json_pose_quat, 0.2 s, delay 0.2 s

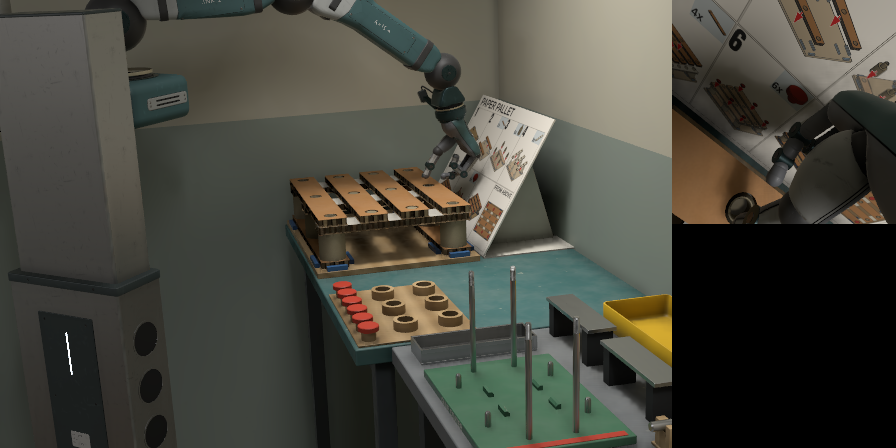R 538 -449 106, -27 36 -89, 57 -68 -45, 23, tips 21 0 125, 20 38 112, 5 40 64. Base. Camera -1341 -1272 563, 83 49 -25, 49 -87 -6
{"arm": {"position": [0.538, -0.449, 0.106], "rotation": [0.221, -0.915, -0.330, 0.070], "gripper": 0.023, "thumb": [0.021, 0.000, 0.125], "index": [0.020, 0.038, 0.112], "middle": [0.005, 0.040, 0.064]}, "base": [0.000, 0.000, 0.000]}

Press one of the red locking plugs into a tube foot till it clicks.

{"arm": {"position": [0.538, -0.449, 0.143], "rotation": [0.221, -0.915, -0.330, 0.069], "gripper": 0.022, "thumb": [0.021, 0.002, 0.125]}}
